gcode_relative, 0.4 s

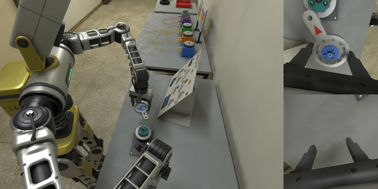R 380 -322 132, 0 0 -100, 64 77 0, 70. L 390 45 129, 0 0 -100, -85 52 1, 79. Base. Camera 293 -525 786, 12 70 -70, 98 -18 0

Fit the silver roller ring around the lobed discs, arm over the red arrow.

T2 G91 G1 X-8.5 Y-91.4 Z-5.2 A0.0 B-0.2 C-24.1 S69.3
